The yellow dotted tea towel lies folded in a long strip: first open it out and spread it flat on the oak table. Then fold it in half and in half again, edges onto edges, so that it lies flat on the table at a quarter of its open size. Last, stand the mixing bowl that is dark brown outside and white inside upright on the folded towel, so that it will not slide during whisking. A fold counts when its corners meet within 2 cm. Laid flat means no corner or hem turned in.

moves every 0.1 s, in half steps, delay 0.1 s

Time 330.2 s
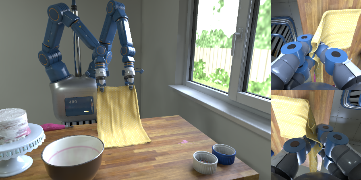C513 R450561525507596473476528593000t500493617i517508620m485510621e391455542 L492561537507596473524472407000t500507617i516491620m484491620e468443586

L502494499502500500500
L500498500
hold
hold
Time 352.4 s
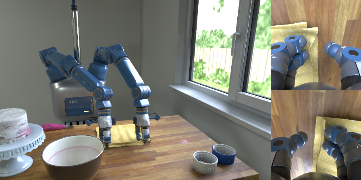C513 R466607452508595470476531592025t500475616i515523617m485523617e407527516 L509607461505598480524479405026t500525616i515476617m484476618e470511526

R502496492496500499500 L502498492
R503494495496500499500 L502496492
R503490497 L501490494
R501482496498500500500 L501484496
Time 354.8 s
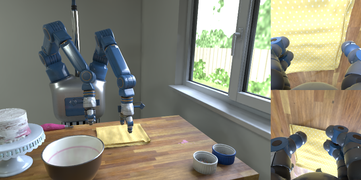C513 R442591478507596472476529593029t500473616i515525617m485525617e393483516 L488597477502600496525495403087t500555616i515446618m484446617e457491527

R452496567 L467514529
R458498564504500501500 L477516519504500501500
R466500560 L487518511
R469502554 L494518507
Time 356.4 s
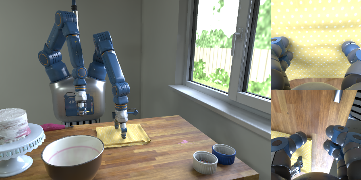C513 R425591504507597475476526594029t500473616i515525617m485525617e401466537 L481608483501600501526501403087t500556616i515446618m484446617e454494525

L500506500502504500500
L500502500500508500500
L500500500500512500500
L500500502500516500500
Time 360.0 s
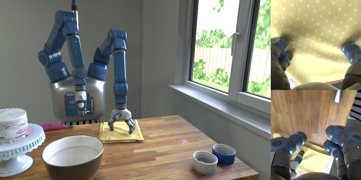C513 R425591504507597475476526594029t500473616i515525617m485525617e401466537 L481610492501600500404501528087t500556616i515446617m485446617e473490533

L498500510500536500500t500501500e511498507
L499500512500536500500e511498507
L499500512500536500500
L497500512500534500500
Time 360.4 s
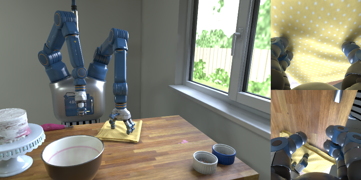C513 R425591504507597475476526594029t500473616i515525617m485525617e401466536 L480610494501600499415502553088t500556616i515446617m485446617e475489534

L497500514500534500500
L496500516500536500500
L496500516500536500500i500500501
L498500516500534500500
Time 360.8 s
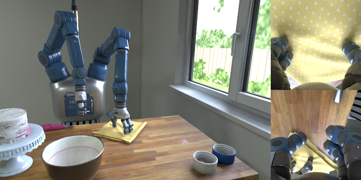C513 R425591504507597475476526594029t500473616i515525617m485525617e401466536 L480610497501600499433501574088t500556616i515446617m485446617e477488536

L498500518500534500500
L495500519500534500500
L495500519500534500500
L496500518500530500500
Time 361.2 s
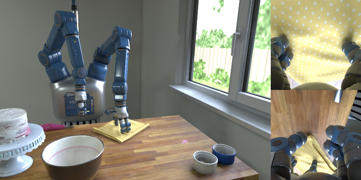C513 R425591504507597475476526594029t500473616i515525617m485525617e401466536 L479610500501600499454502589088t500556616i515446618m485446617e479487537

L496500516500524500500
L497500512500518500500
L498500508500510500500
L499500506500506500500i500499499
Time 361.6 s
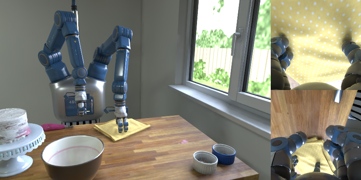C513 R425591504507597475476526594029t500473616i515525617m485525617e401466536 L478610503501600499469501595088t500556616i515446618m485446617e480486538

Lt500499500
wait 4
L500502500i500500501
L500502500500504500500t500501500
L502500500500506500500
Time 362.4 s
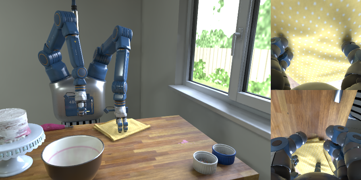C513 R425591504507597475476526594029t500473616i515525617m485525617e401466536 L478610504501600499471501596088t500556616i515445617m485445617e480486539

L502502499500510500500i500501500
L500502498500516500500
L500500498500520500500
L500500498500522500500
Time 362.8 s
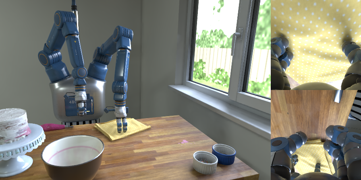C513 R425591504507597475476526594029t500473616i515525617m485525617e401466536 L479610504500600499480501598088t500556616i515446617m485445617e481486539

L500502498500524500500m500500501
L500502498500524500500t500499500
L500500498500524500500i501500500
L500502498500524500500
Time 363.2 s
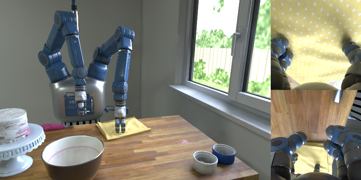C513 R425591504507597475476526594029t500473616i515525617m485525617e401466536 L479610503500600499497501600088t500556616i515446617m485446618e483487540

L500502498500520500500
L499502498500516500500
L499502498500514500500
L500502500500510500500m500500499
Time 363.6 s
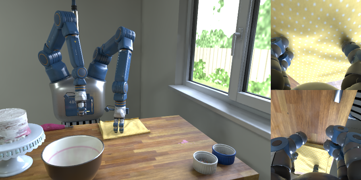C513 R425591504507597475476526594029t500473616i515525617m485525617e401466536 L479610502500600498511501599088t500556616i515446617m485446618e484487540

L500502500500506500500
hold
hold
L499500504m500499500
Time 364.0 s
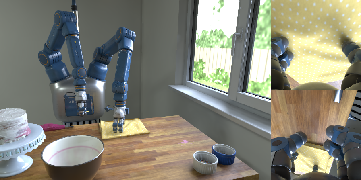C513 R425591504507597475476526594029t500473616i515525617m485525617e401466536 L479610502500600499515501599088t500556616i515446617m484446617e484488540

L499502506
L498502510
L496500516
L495500519
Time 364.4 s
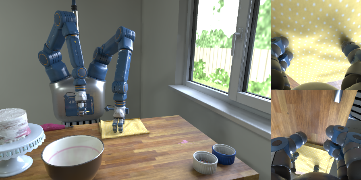C513 R425591504507597475476526594029t500473616i515525617m485525617e401466536 L478610504500600499515501599088t500555616i515445617m484445617e484487540

L496502518m500501500
L497502514t500501500
L498500510
L499500506
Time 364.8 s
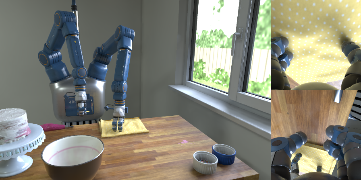C513 R425591504507597475476526594029t500473616i515525617m485525617e401466536 L478610507500600499515501599088t500555616i515445617m485445617e483486541

L499500504i500500501
L500496502
L500490502
L500478502502500500500
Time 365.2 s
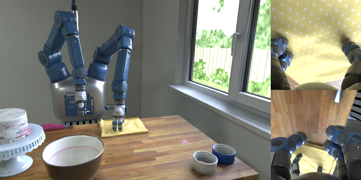C513 R425591504507597475476526594029t500473616i515525617m485525617e401466536 L478609507500600499515501599088t500556616i515445618m485445617e483485541

L498464500504498499500i500500499
L500454500502486499500
L500452500500470500500
L500470500500440500500e493476511
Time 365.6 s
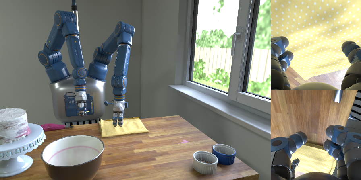C513 R425591504507597475476526594029t500473616i515525617m485525617e401466536 L478601507501600500508500600088t500556616i515445617m485446617e483480544

L500490500500412500500
L500500500500402500500
L498500500500410500500
L500498502500444500500
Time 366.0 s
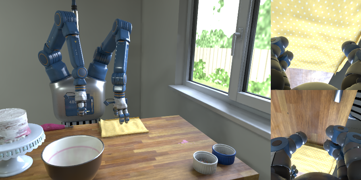C513 R425591504507597475476526594029t500473616i515525617m485525617e401466536 L478599507500600501447500585088t500556616i515445617m485446617e479476544

hold
L500500500
hold
Rt500502500i500497500m500498500 L498500500500494500500t500497500i500504500m500504500
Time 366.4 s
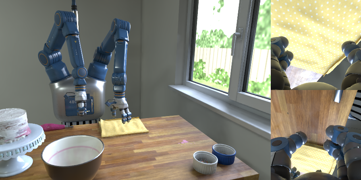C513 R425591504507597475476526594029t500473616i515525617m485525617e401466536 L478599507500600501434500575088t500556616i515445617m484446617e477476543

Rt500505500i500495500m500496500 L500498502500454500500t500491500i500509500m500509500
Ri500495500m500496500 L500500502500414500500t500488500i500513500m500513500
Rt500505500i500495500m500496500 L500500500498396500500t500488500i500513500m500513500
Rt500504500i500496500m500495500 L500500500499392498500t500488500i500512500m500512500
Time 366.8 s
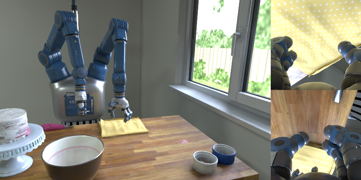C513 R425591504507597475476526594022t500477616i515521618m485522617e401466536 L477599507500600500408500540071t500548616i515454617m485455617e474475542

Rt500502499i500497499m500498499 L500500502500392498500t500488500i500512500m500512500
Rt500508496i500493496m500494497 L500498502500392500500t500488500i500512500m500512500
Rt500501500i500498500m500499500 L500498500500392500500t500488500i500512500m500512500
Rt500505498i500496498m500496499 L500500500500392500500t500488500i500512500m500512500
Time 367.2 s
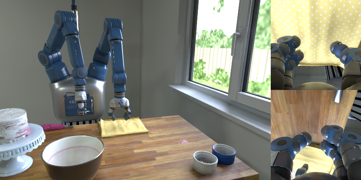C513 R425591504507597475476526594012t500483614i515516616m485518616e401466536 L478599507500600500408500460044t500534616i515467617m485468617e467474539

Rt500507496i500494497m500494497 L500500500500392500500t500487500i500512500m500512500e476502490
R501500502t500498501i500502501m500500501 L500498500498392500500t500496499i500502499m500502499
R515502506504500501500t500498501i500501501m500501501 L500500502500392498500t500490496i500508497m500508497
R530504511511500505500t500495503i500504502m500503502 L503500505500400498500t500496500i500505500m500505500
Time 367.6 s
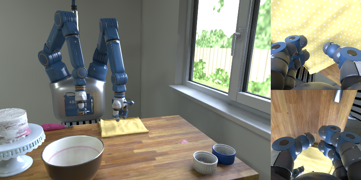C513 R425591505506597475476526594007t500485613i515514615m485515616e401466536 L478599507500600500467500406024t500523616i515477617m485477617e461474537

R541506516517500506500 L517500514504432499500i500503501m500503501
R553508521519500505500i500502501 L536504531508466502500i500503501m500502501
R568510526523500505500m500501501 L553506545512482503500t500493496i500506497m500506497
R577512530527500506500i500501501 L561506553512484503500t500499500i500502500m500502500
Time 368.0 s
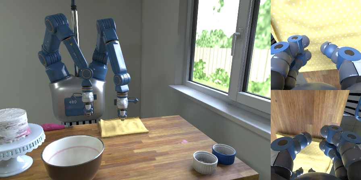C513 R435592508502599488475512596013t500482615i515517617m485517617e394472525 L483599512499600504511504401015t500519616i515481617m484481617e458476535

R583516532531500507500 L558508552512484501500t500501501
R587522533529500507500 L555510548512486501500e540516505
R583528532521500505500 L550516542508490502500t500502501e542518506
R577532530514500503500 L545520537504494501500e536520502
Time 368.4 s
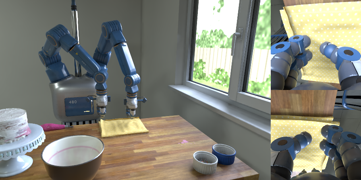C513 R454597515497600509475490596014t500481615i515518618m485518618e397488516 L495601522497599513522513403013t500518616i515482617m485483617e466478536

R564532525508500500500 L534518529504496501500e527518500
R551530520 L524514520e522516501
R538526513 L512508511e510510500
R530520511 Le502502500
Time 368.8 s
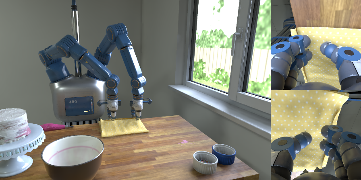C513 R467603520496599515475485596014t500481615i515518618m485518618e407501518 L502605528496599515525515404014t500519616i515482617m485483617e473482536

R517512508
hold
R500500500500500500500 L498500500
hold
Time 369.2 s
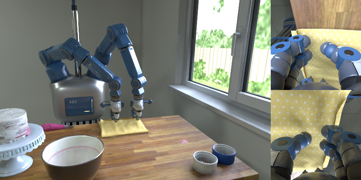C513 R470606521496599515475485596014t500481615i515518618m485518618e411505520 L502605528496599515525515404014t500519616i515482617m484483617e473483536

hold
R500506502 L500506502
R500512502 L500512502
R500514500 L500514500
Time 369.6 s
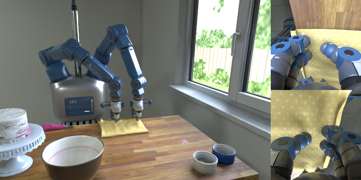C513 R470607521496599515475485596014t500481615i515518618m485518618e411506520 L502606528496599515525515404014t500519616i515482617m484483617e473483536

R500512498 L500512500
R500510500 L500510500
R500508502 L500508500
L499504504
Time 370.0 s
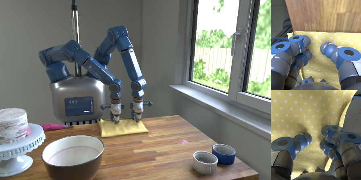C513 R470609521496599515475485596013t500482615i515518618m485518618e411508520 L502609528496599515525515404014t500519616i515482617m484483617e474485535

R499504504t500499501 L498502508
L500502508
L500502508
Rt500498502 L499502506
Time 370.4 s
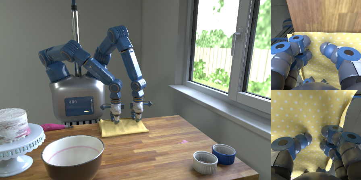C513 R470609521496599514475485596013t500482615i515518618m485518618e412508521 L502609529496599514525515404013t500518616i515482617m484483617e474485536

Lt500502501
R497504503t500497502
Rt500497501
Rt500495501i500502500m500502500 Lt500505501i500497500m500497500
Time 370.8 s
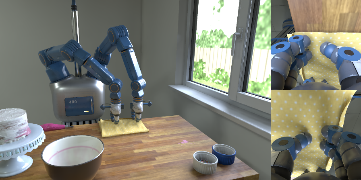C513 R470609521497599514475485596013t500482616i515518618m485518618e412508521 L502609529497599514525515404013t500519616i515482617m484483617e475485536

R499506506496500499500t500488501i500508500m500507500 L499504506496500499500t500512500i500492500m500491500
R496506509492500498500t500481500i500513500m500513500 L498504508492500498500t500519500i500486500m500486500
R496504509490500498500t500474499i500516500m500516500 L498502508492500498500t500526499i500483500m500483500
R499504506492500498500t500475499i500513500m500513500 L498504508492500498500t500525499i500486500m500486500
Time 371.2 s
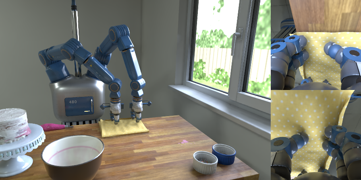C513 R470609523498599510475490596029t500473615i515525617m485525617e412506521 L502609530498599511525511404031t500528615i515474617m484474617e476484537

R499506504494500499500t500479498 L499504504494500499500t500520498
R497506505496500499500 L499504506496500499500t500514499
R497504505496500501500t500492500 L499504506496500499500
R497504505496500499500t500497501 L498502508496500499500t500503501
